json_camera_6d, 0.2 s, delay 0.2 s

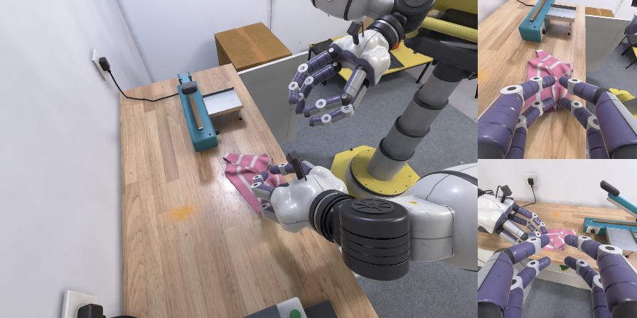R 184 -138 647, -70 69 18, -50 -66 55, 32, tips 30 -29 234, 29 29 234, -29 29 235, -29 -29 235. L 98 65 651, -26 -12 96, 88 -43 18, 7, tips 29 15 234, 29 -17 235, -29 -19 235, -29 17 235. Camera 1469, -8 -60 -79
{"right": {"position": [0.184, -0.138, 0.647], "rotation": [-0.502, -0.297, -0.812, -0.502, -0.664, 0.554], "gripper": 0.032, "thumb": [0.030, -0.029, 0.234], "index": [0.029, 0.029, 0.234], "middle": [-0.029, 0.029, 0.235], "ring": [-0.029, -0.029, 0.235]}, "left": {"position": [0.098, 0.065, 0.651], "rotation": [-0.393, -0.892, -0.223, 0.882, -0.434, 0.184], "gripper": 0.007, "thumb": [0.029, 0.015, 0.234], "index": [0.029, -0.017, 0.235], "middle": [-0.029, -0.019, 0.235], "ring": [-0.029, 0.017, 0.235]}}

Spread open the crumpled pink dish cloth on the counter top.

{"right": {"position": [0.183, -0.138, 0.647], "rotation": [-0.503, -0.297, -0.812, -0.502, -0.664, 0.554], "gripper": 0.033, "thumb": [0.030, -0.029, 0.234], "index": [0.029, 0.029, 0.234], "middle": [-0.029, 0.029, 0.235], "ring": [-0.029, -0.030, 0.235]}, "left": {"position": [0.093, 0.067, 0.651], "rotation": [-0.396, -0.891, -0.221, 0.881, -0.437, 0.184], "gripper": 0.000, "thumb": [0.029, 0.007, 0.235], "index": [0.029, -0.008, 0.235], "middle": [-0.029, -0.011, 0.235], "ring": [-0.029, 0.009, 0.235]}}
